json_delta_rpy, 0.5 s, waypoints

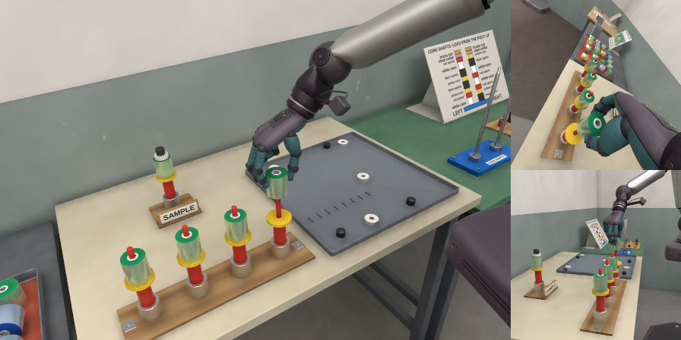R 295 452 216, -1 0 -100, -4 100 0, 36, tips 15 21 124, 24 73 125, 6 72 125, -10 42 56, -22 42 51. Base. Camera -308 597 628, 83 -14 -53, -21 -97 -7

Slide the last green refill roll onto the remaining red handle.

{"arm": {"position": {"x": -0.1, "y": -0.8, "z": -57.0}, "grip": 0.22, "thumb": {"thumb_x": 1.7, "thumb_y": 24.1, "thumb_z": -7.0}, "index": {"index_x": -1.5, "index_y": -12.7, "index_z": -2.8}, "middle": {"middle_x": -0.5, "middle_y": -13.5, "middle_z": -4.2}, "ring": {"ring_x": -0.5, "ring_y": -0.5, "ring_z": 0.4}, "little": {"little_x": 0.7, "little_y": -0.8, "little_z": 0.8}}}
